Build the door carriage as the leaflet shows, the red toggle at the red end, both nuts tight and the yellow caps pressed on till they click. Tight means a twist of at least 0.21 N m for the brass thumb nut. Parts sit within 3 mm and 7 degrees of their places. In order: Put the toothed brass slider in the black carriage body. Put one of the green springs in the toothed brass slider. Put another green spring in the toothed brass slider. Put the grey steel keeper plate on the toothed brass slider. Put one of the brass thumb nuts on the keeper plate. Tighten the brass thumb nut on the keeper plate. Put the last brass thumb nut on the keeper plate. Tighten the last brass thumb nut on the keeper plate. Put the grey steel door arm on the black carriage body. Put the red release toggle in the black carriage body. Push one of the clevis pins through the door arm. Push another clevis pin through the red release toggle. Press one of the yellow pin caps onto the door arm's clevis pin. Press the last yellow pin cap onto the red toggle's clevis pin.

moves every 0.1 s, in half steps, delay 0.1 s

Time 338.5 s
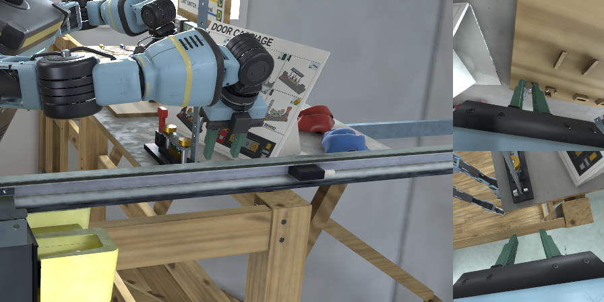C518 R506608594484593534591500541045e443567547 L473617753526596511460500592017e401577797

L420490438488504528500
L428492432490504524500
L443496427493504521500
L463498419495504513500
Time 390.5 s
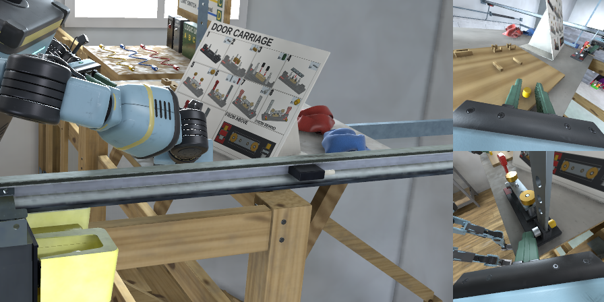C518 R485626619491561579599500512000e432567533 L429624768586529458456500410028e326558774

L500510500
L500508500
L499508502
hold
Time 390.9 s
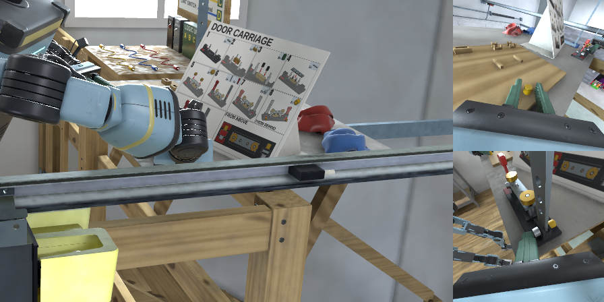C518 R485626619491561579599500512000e432567533 L429626768586529457455500410028e326559775

hold
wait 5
L501500496
L502500494500500500472
hold
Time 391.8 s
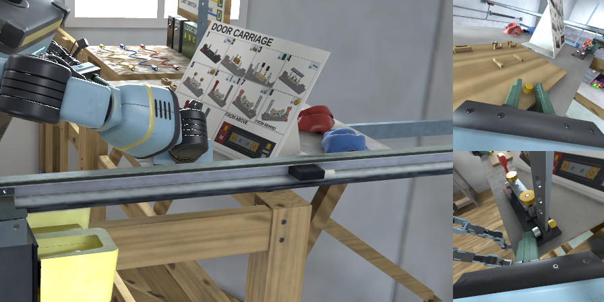C518 R485626620491561579599500512000e432567533 L429626768586529457456500410028e326559775

hold
hold
hold
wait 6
L504484501
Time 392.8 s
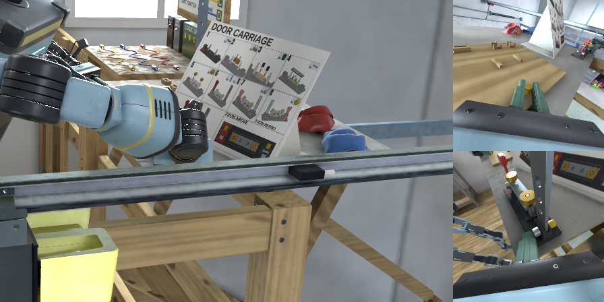C518 R485626619491561579599500512000e432567533 L429626767586529457456500410015e326560775

L507470505499496502500
L514464514501488504500
L524466523501482504500
L534476535501474504500
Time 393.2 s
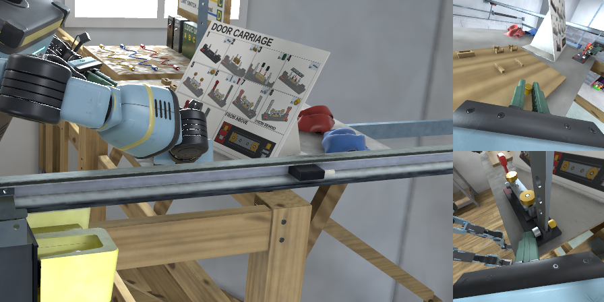C518 R485626620491561579599500512000e432567533 L431621769587531461459499409015e326556773

L543488547500468506500
L545494552502464507500
L544496549501464509500
L542494549501464509500
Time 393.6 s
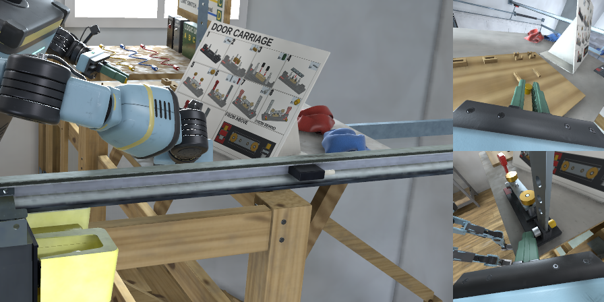C518 R485626620491561579599500512000e432567533 L440618778592535481480499402015e325557773

L543492551501464509500
L542494549501464509500
L539496546501464509500
L537496534500466513500e530536530
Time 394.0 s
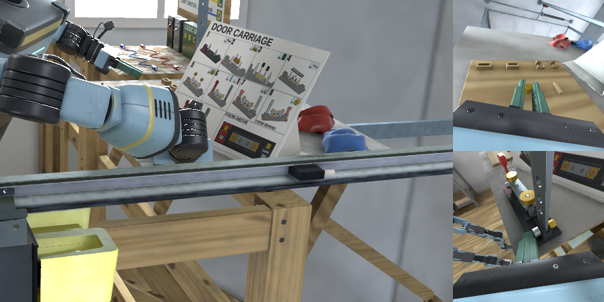C518 R485626620491561579599500512000e432567533 L450616790590542508509498400015e329566779

L536498519497470516500
L531498502493472519500
L526498492492472523500
L521500488491474525500
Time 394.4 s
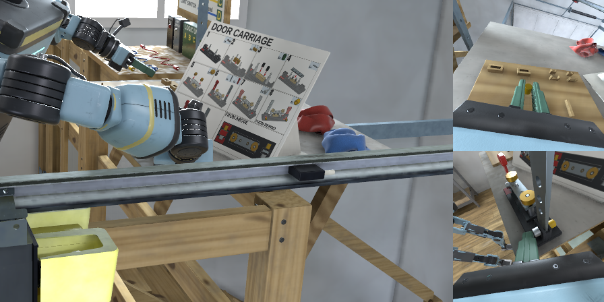C518 R485626620491561579599500512000e432567533 L456616793582551524529498404015e336568785

L520500484491474525500e572494536
L521500482490474524500e577504535
L520500479490476524500e582506531
L515500469487480525500e580508526
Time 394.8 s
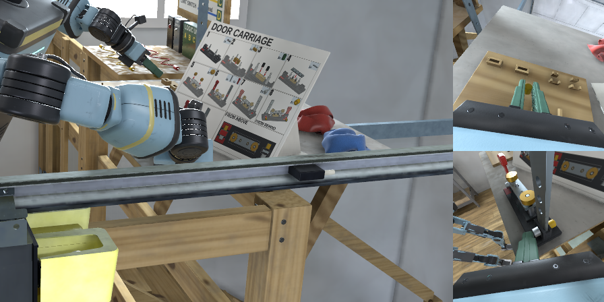C518 R485626620491561579599500512000e432567533 L461616789564569535549498413015e356566794

L508498452484484526500e579512521
L502494439482486528500e583518518
L499492432481490529500
L497492425479492529500
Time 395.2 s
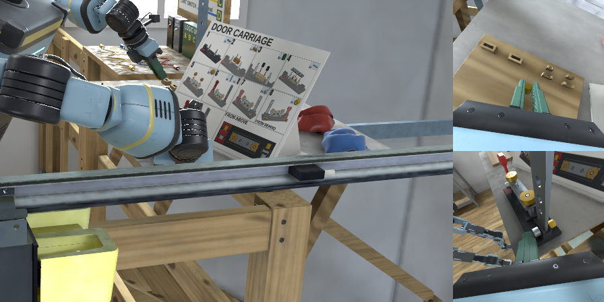C518 R485626619490561579599500512000e432567533 L463615780547582533559499419015e368569797

L496492420477492528500
L496490420477492528500
L498490421479494529500
L498492421479494529500
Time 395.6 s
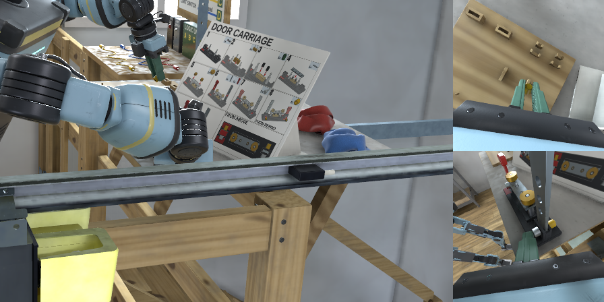C518 R485626620491561579599500512000e432567533 L462613763527594521564498423015e387573799

L499492417480494527500
L503492412482498521500
L505494406486502516500
L508494403489504513500e592512462
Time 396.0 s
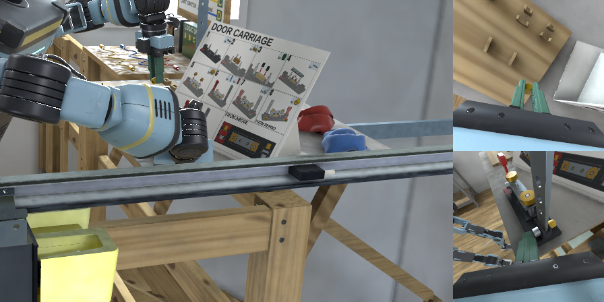C518 R485626620491561579599500512000e432567533 L462611745508599507566500425015e407578795

L511494402492506512500e592508456
L512494398492506510500e590500449
L513498396492506510500e582488448
L513498396492508510500e577480442
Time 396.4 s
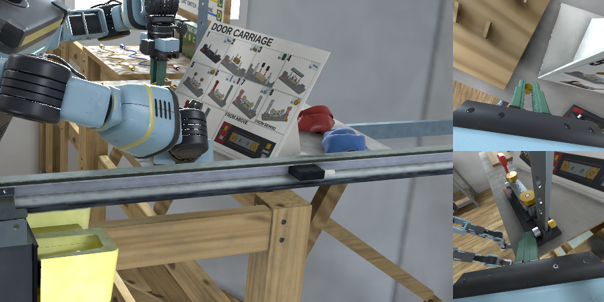C518 R485626620490561579599500512000e432567533 L464610721498600500563501422015e431579783

L513500396492508510500e572484440
L519506403493512513500e571488432
L529508406495514515500e566484428
L537512411498516516500e566490415
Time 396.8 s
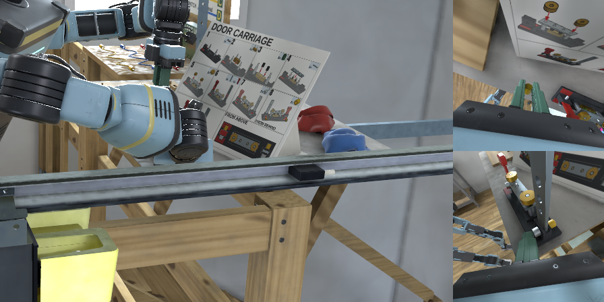C518 R485626620490561579599500512000e432567532 L468610700489599496556503417015e447576768

L541514413498518516500e558482412
L542524417500518517500e553492408
L539528425502514513500e544502410
L532542439503510510500
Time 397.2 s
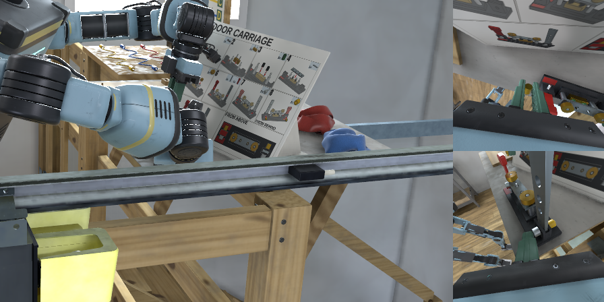C518 R485626619490561579599500512000e432567532 L477614681475597498545510411015e459574748

L524546455504506506500
L515544469505502504500
L507532479504500501500
L503518491502500501500
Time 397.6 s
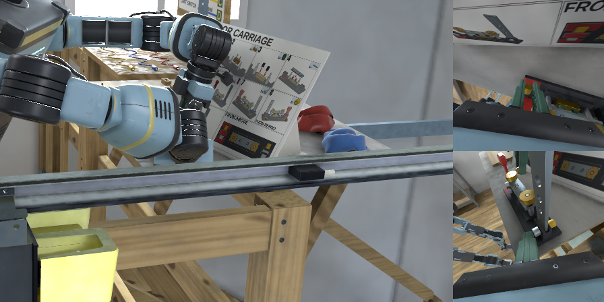C518 R485626619490561579599500512000e432567533 L481622673471596502541515410015e462577739

hold
L500500500
hold
hold
hold
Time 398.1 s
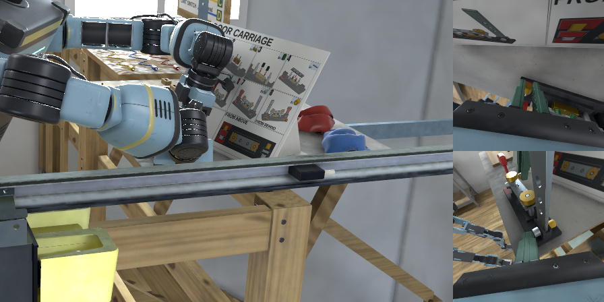C518 R485626619491561579599500512000e432567533 L482624671470595503541515410015e463579738

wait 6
R496496499496502499500
R491490497492506499500
R484484497487510500500
R479482499485514499500
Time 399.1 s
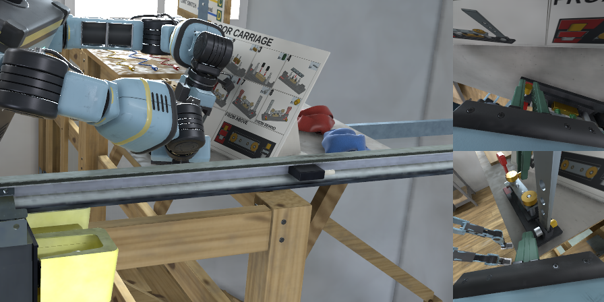C518 R484625619493564576600500509000e431564532 L482624671470595503541515410015e463579738

R479482505485516499500
R478486514487518502500
R481488525489522502500e493462508
R481490531491522501500e496466511
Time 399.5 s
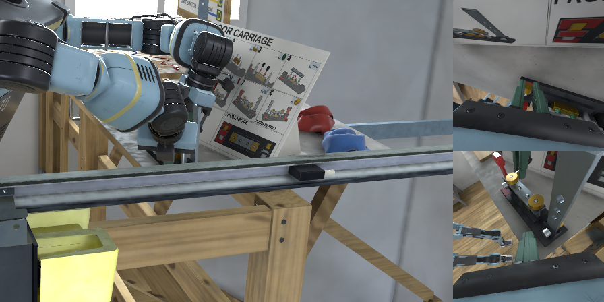C518 R479621622504572569600501494000e428553532 L482624671470595503541515410015e463579738

R482492532494522500500e498462516
R482492534494524500500e501454526
R480494538496522501500e505442540
R477496543497518501500e508434556
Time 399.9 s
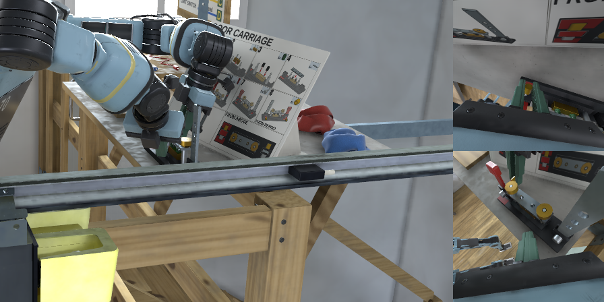C518 R475620628514575565598500479000e427546535 L482624671470595503541515410015e463578738

R476500549500514500500
R476502555503512499500
R478504558505510498500
R477506560507510498500
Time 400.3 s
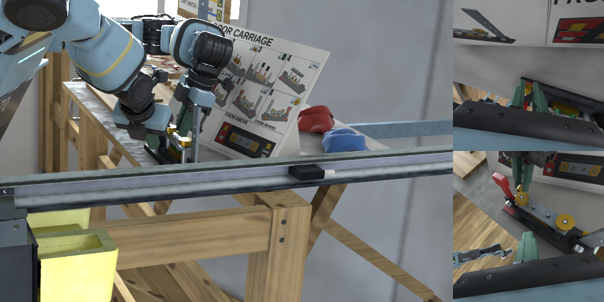C518 R470620639521574563595500469000e430532549 L482624671470595503541515410015e463579738

R475506559507510498500
R475506559507508498500
R480510557505506498500e508478592
R483516555506504496500e514496575
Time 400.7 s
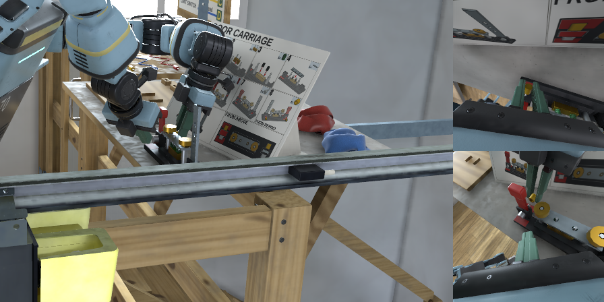C518 R465621652526571566593501463000e431521571 L482624671470595503541515410015e463579738

R488520551508504496500e520510558
R491520544e521518543
R497516533505502498500e517516529
R498512523e515514518
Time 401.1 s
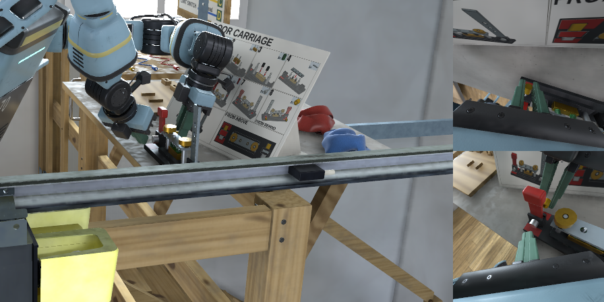C518 R463626663529567568592500460000e436523586 L482624671470596503541515410015e463579738

R498506512
hold
hold
hold
